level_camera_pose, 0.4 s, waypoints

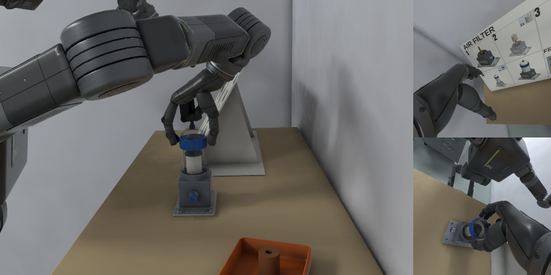R -36 217 803, 0 100 1, -96 0 30, 61, tips 15 9 124, 24 85 125, 6 85 125, -10 40 66, -21 39 59. L -105 118 1294, 0 100 0, -97 0 -23, 96, tips 15 12 123, 21 -106 124, 4 -106 125, -13 -107 122, -28 -104 102. Base. Camera 357, -1 26 97, 100 4 0
R491554451500600501404500530061t500500500i500500500m500500500r500500500l500500500 L474529573500600500403500477096t500500500i500500500m500500500r500500500l500500500 B500500500

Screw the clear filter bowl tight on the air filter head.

R491554451500600500418500443061l501500500 L474530574500600500403500477096
